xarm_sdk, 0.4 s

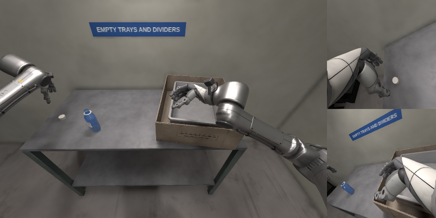R 589 -49 262, 2 82 -57, 100 -3 0, 54, tips 13 16 134, 25 86 135, 6 85 135, -11 86 131. L 728 602 198, -1 12 -99, -91 -40 -4, 85, tips 10 0 134, 25 -102 136, 7 -102 136, -12 -102 131. Camera 139 1 605, 75 -1 -66, -1 -100 0
right.set_servo_cartesian([589.0, -49.2, 262.3, -179.6, -55.5, 88.2])
right.set_gripper_position(439)
right.move_thumb(12.9, 15.7, 134.0)
right.move_index(24.9, 85.6, 135.3)
right.move_middle(6.2, 85.4, 135.2)
right.move_ring(-11.3, 86.3, 131.2)
left.set_servo_cartesian([727.6, 602.1, 197.6, -177.5, 6.2, -65.8])
left.set_gripper_position(698)
left.move_thumb(10.4, -0.5, 133.7)
left.move_index(24.8, -101.9, 135.7)
left.move_middle(7.0, -101.7, 135.6)
left.move_ring(-11.6, -101.9, 131.4)

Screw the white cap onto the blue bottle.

right.set_servo_cartesian([589.3, -49.0, 261.9, -179.6, -55.6, 88.1])
right.set_gripper_position(443)
right.move_thumb(12.7, 16.0, 134.0)
right.move_index(24.8, 85.5, 135.4)
right.move_middle(6.1, 85.6, 135.2)
right.move_ring(-11.3, 86.2, 131.2)
left.set_servo_cartesian([748.0, 652.2, 111.9, -180.0, 0.2, -58.4])
left.set_gripper_position(700)
left.move_thumb(10.7, -0.5, 133.7)
left.move_index(24.7, -101.9, 135.6)
left.move_middle(6.9, -102.2, 135.6)
left.move_ring(-11.6, -102.0, 131.4)
